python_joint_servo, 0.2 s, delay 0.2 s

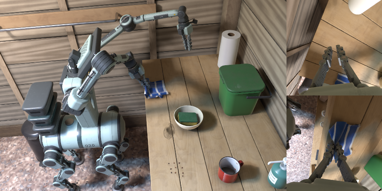R joints 146 11 -122 119 -70 53 0, 459 24 877, 40 2 -92, 92 5 40, 3. L joints 119 21 -115 40 -65 92 -124, 741 249 988, 19 0 -98, 63 -77 12, 16. Torso joints 235. Camera 454 -1217 1935, -1 74 -67, 100 -4 -7
right.servo_j([2.548, 0.187, -2.135, 2.083, -1.221, 0.933, -0.002])
right.gripper.move(0.003)
left.servo_j([2.080, 0.371, -2.006, 0.705, -1.137, 1.599, -2.173])
left.gripper.move(0.016)
torso.move(0.235)

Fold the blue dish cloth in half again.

right.servo_j([2.520, 0.230, -2.085, 1.973, -1.106, 1.045, -0.159])
right.gripper.move(0.002)
